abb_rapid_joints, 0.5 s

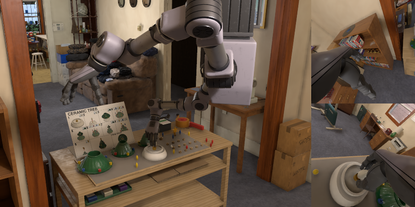R joints 13 27 68 62 -89 -101, 413 -389 957, 1 -1 -100, 3 100 -1, 34, tips 15 22 124, 23 71 125, 5 71 125, -11 40 66, -27 38 59. L joints -5 128 127 86 -36 55, 488 386 1467, 0 0 -100, -100 0 0, 96, tips 15 12 123, 26 -105 124, 5 -106 125, -16 -106 122, -40 -102 103. Torso joints 803. Base. Camera 34 1327 1788, 20 -93 -31, -98 -21 0
T_ROB_R: MoveAbsJ [12.9,26.7,68.2,62.2,-88.7,-100.8], vmax, fine, tool0;
T_ROB_R: g_MoveTo 33.6;
T_ROB_R: Set_thumb [15.0,22.4,123.9];
T_ROB_R: Set_index [22.6,71.0,125.3];
T_ROB_R: Set_middle [5.0,71.0,125.2];
T_ROB_R: Set_ring [-11.3,39.9,65.7];
T_ROB_R: Set_little [-27.1,38.0,59.1];
T_ROB_L: MoveAbsJ [-5.1,128.4,127.4,85.7,-35.7,54.8], vmax, fine, tool0;
T_ROB_L: g_MoveTo 96.0;
T_ROB_L: Set_thumb [15.0,12.0,123.1];
T_ROB_L: Set_index [25.9,-105.4,124.4];
T_ROB_L: Set_middle [5.0,-106.2,125.3];
T_ROB_L: Set_ring [-16.1,-106.3,121.7];
T_ROB_L: Set_little [-39.7,-102.0,103.2];
Set_torso [803.5];
Set_base [0.0,0.0,0.0];

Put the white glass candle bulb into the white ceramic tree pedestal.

T_ROB_R: MoveAbsJ [31.1,15.4,43.0,29.2,-108.9,-154.6], vmax, fine, tool0;
T_ROB_R: g_MoveTo 33.4;
T_ROB_R: Set_thumb [15.1,21.9,123.9];
T_ROB_R: Set_index [22.7,70.9,125.4];
T_ROB_R: Set_middle [5.0,70.9,125.2];
T_ROB_R: Set_ring [-11.4,39.8,65.7];
T_ROB_R: Set_little [-27.3,37.9,58.5];
T_ROB_L: MoveAbsJ [-5.0,128.2,127.5,85.7,-35.8,54.8], vmax, fine, tool0;
Set_base [0.3,0.1,0.0];
